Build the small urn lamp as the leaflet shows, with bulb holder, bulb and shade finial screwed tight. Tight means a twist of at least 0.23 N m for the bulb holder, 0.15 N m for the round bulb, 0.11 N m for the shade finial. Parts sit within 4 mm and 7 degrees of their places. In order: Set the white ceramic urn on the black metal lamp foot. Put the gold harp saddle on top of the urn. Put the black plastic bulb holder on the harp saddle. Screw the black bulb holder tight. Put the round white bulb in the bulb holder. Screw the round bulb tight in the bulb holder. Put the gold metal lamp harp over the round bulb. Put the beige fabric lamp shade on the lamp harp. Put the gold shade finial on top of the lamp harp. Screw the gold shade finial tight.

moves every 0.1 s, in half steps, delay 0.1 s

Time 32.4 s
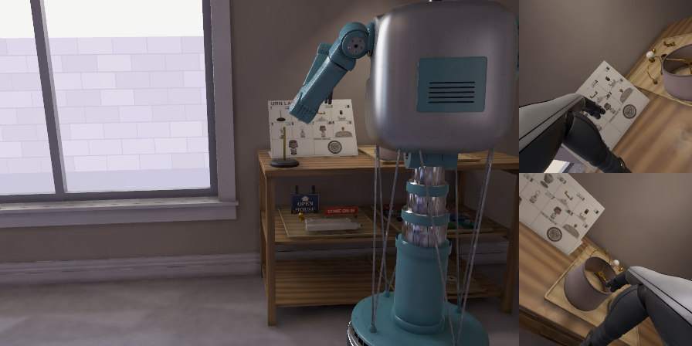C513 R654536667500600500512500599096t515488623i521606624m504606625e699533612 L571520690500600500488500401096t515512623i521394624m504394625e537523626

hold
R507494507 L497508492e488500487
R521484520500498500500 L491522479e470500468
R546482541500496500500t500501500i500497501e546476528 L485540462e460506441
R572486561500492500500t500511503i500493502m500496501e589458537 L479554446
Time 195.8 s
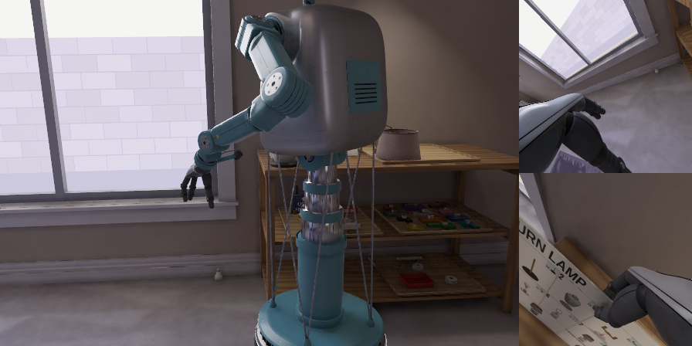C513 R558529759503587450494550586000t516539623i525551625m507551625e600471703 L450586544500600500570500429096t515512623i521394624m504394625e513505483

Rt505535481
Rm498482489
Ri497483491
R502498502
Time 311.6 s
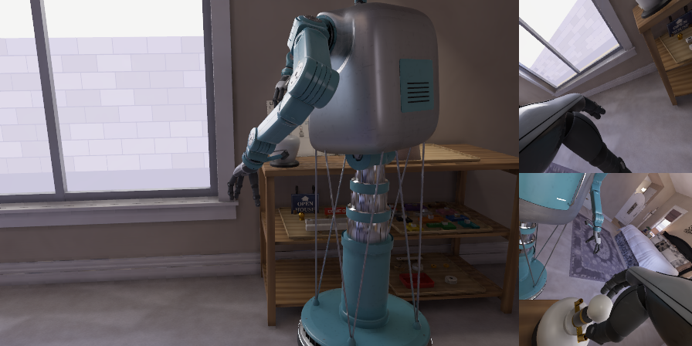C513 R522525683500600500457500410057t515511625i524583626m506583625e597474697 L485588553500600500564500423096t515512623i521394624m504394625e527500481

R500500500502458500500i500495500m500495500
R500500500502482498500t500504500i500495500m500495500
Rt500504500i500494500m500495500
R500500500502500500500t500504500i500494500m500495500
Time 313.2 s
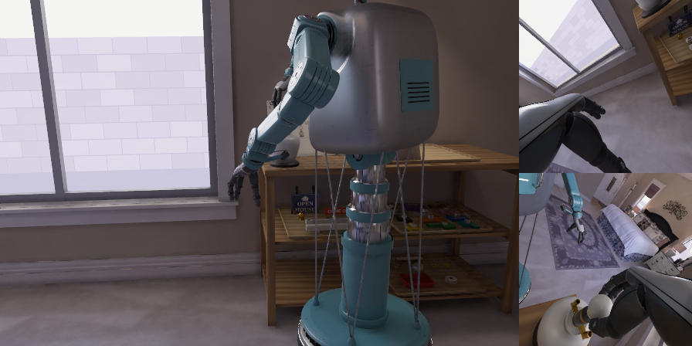C513 R522526683501600501412501452036t515520625i525571625m507571625e612465701 L484588553500600500564500423096t515512623i521394624m504394625e527500481

R498498502498572502500e512448498
R500500502500570502500e501454496
R500500500500570500500
R498500500500572500500
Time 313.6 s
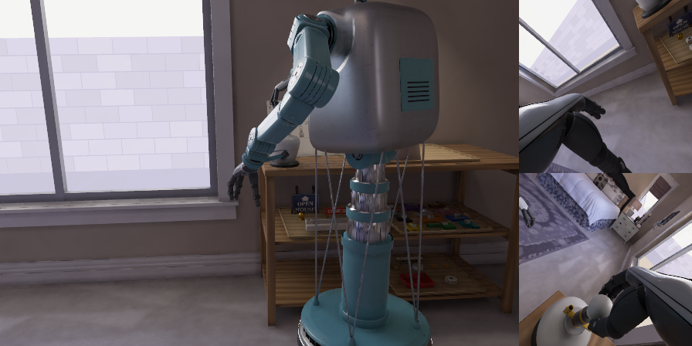C513 R522526683500600501400500501036t515520625i525571625m507571625e613457700 L485588553500600500564500423096t515512623i521394624m504394625e527500481

R498500502500584500500
R498498502500596502500
R498498502500602502500e435502484
R498500502500604502500e420500476
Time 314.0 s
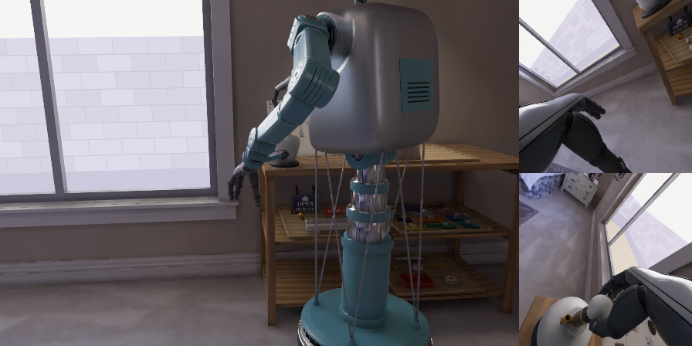C513 R522526683501600500420500560036t514519625i525570625m507571625e604458699 L485588553500600500564500423096t515512623i521394624m504394625e527500481

R498500502502606500500e413504469
R500500502502606500500e415512465
R500500502502604500500t504514497i498494499m500496499e418516460
R500500502500604500500e426522459
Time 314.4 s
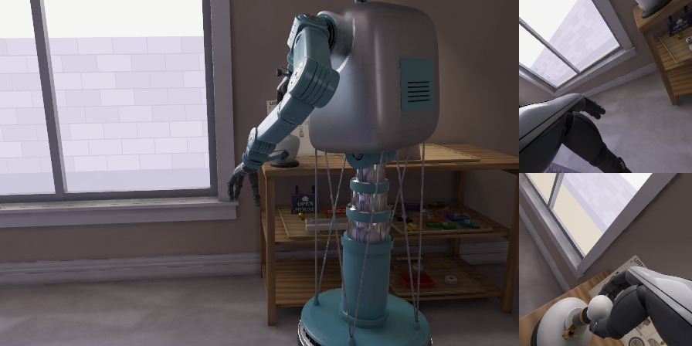C513 R522526684500600500482500598036t513519625i525570625m507570624e587460692 L485588553500600500564500423096t515512623i521394624m504394625e527500481

R500500502500604498500e430512455
R500500500500600498500t503511498i499495499m500497499e435496452
R500500500500582498500t501504500i500498500m500499500e448482456
R498500500500558500500t500499500i500501500m500501500e468486470
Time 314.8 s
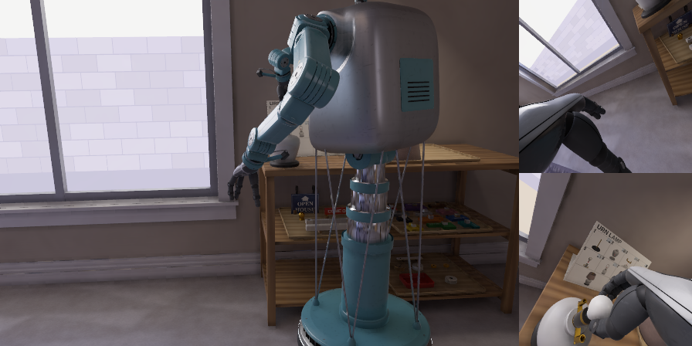C513 R522526683500600501551499586037t514519624i524570625m506570625e574460683 L485588553500600500564500423096t515512623i521394624m504394625e527500481

R498500500500530500500t500499500i500501500m500501500
R500500500500512500500t501498500i500502500m500502500
R500500500t501498500i500503500m500502500
R500500500498498500500t501495500i500507500m500506500
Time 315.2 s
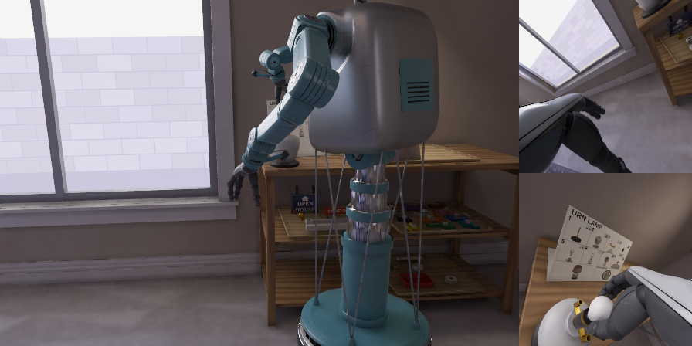C513 R522526684500600501567499574041t513516624i524572625m506573625e572459681 L484588553500600500564500423096t515512623i521394624m504394625e527500481

R500500500498480498500t501493500i500510500m500509500
R500500500500460500500t501495500m500508500
R500500500500432500500t501498500
R500500500500410500500i500502500
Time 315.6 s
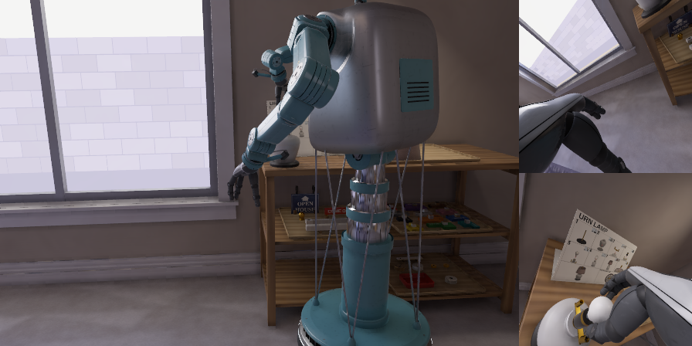C513 R522526684500600501551499586056t515510624i524582625m506582625e576457684 L484588553500600500564500423096t515512623i521394624m504394625e527500481

R500500500500400500500
R500500500498398500500
R498498500498398498500
R500500500500398500500e579484536
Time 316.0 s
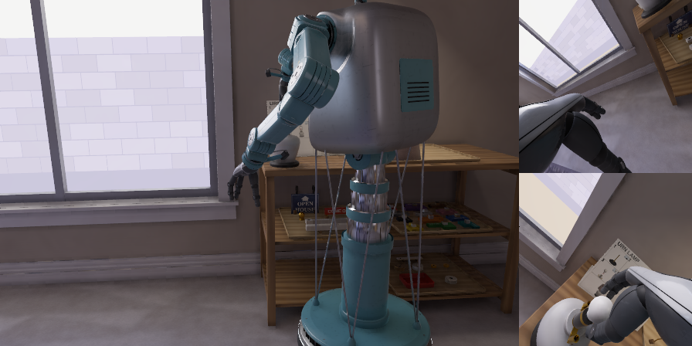C513 R522526684500600500480500598057t515510624i524583625m506582625e590453692 L484588553500600500564500423096t515512623i521394624m504394625e527500481

R500500500500398500500e583488534
R500500498498398500500e582496530
R500502500498398500500e576500523
R500500502498402500500e560488514
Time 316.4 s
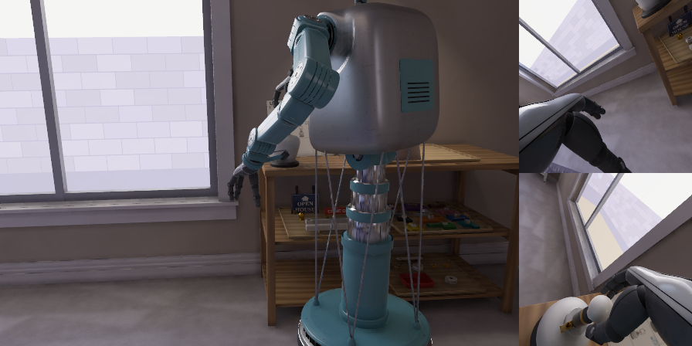C513 R522526683501600501419500559057t515510624i524583625m506583625e606452698 L485588553500600500564500423096t515512623i521394624m504394625e527500481

R500498502498414500500e537490507
R498500502498430500500e519494504
R496498502498438500500e508500503
R498500502500438500500e509526507
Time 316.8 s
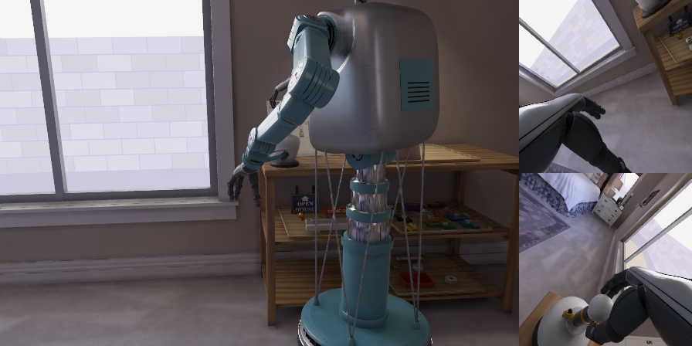C513 R522526683501600501400501503057t515510624i524583625m506583625e611450699 L484588553500600500564500423096t515512623i521394624m504394625e527500481

R500500502500436500500e510562513
R500498500500436500500e506582511
R500500500500426500500e491594505
R500500500500412500500e463580495
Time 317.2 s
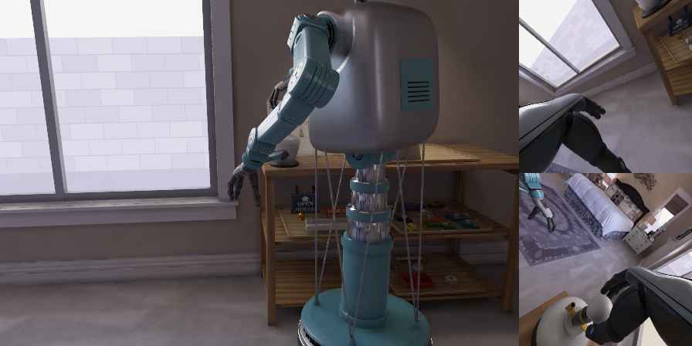C513 R522526683501600501409501459057t515510624i524583625m506583625e611465701 L485588553500600500564500423096t515512623i521394624m504394625e527500481

R502502500500400500500e436554486
R500500500500396500500e416526477
R500500498500408500500t500506500i500495500m500495500e416512471
R500500498500430500500e430502473
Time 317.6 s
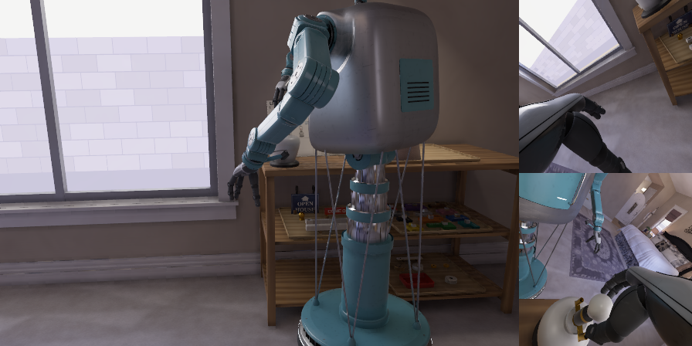C513 R522526683500600500458500409057t515510624i524583625m506582625e597473697 L485588553500600500564500423096t515512623i521394624m504394625e527500481

R500500498502456498500i500495500m500495500
R500500500t500504500i500495500m500495500
R500500500502496500500t500504500i500495500m500495500
Rt500504500i500495500m500495500
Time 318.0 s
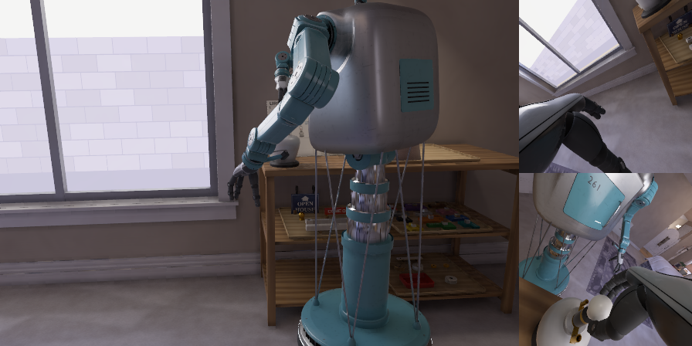C513 R522526683500600500483500401044t515517624i524576626m506575625e591473694 L484588553500600500564500423096t515512623i521394624m504394625e527500481

Rt500504500i500495500m500495500
Rt500499500i500498500m500501500
Rt500505499i500498499m500499499
R500500502t501510498i499496499m500496499
Rt501514498i499494499m500494499
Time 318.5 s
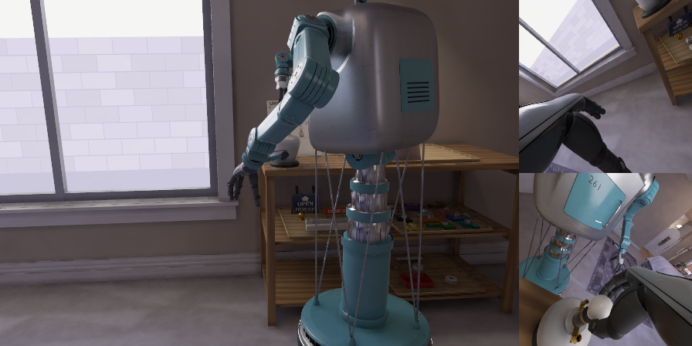C513 R522526683500600500483500401038t515520624i524573625m506573625e591473694 L485588553500600500564500423096t515512623i521394624m504394625e527500481

R500498500500510500500t501512498
R500498500500528500500t501512498i499492499m500493498
R498500500500554500500
R498500500500580500500
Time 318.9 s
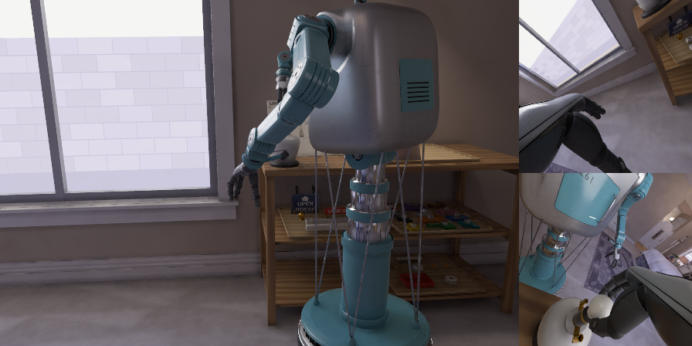C513 R522526683501600500463501407037t515520624i524572626m507572625e597473697 L484588553500600500564500423096t515512623i521394624m504394625e527500481

R498500500500596500500t501513498e584480527
R498500502500600502500e575466521
R498500502500594502500e558452513
R498500500498582502500e535446506
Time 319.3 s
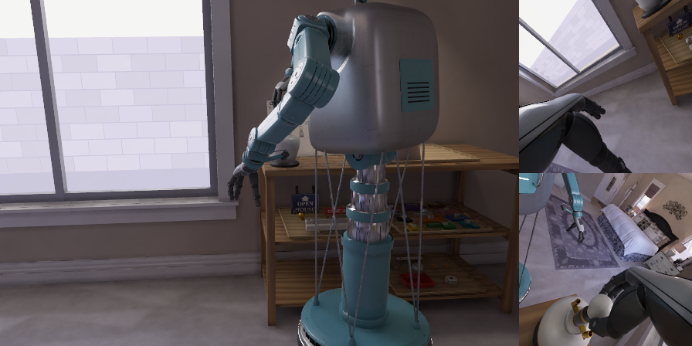C513 R522526683501600501413501452036t516520624i524572626m507572625e612467701 L485588553500600500564500423096t515512623i521394624m504394625e527500481

R498500502498574502500
R498500502498572500500
R500500500500570500500e495462495
R498500500500570500500e483478494
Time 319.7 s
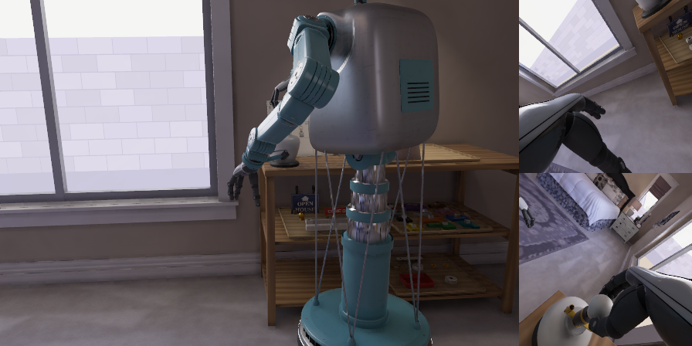C513 R522526683501600500400501501036t515520624i524571626m507571625e613458700 L485588553500600500564500423096t515512623i521394624m504394625e527500481

R498500502500578500500
R498500502500590500500
R498500502500600502500
R499500504500604502500e425504479
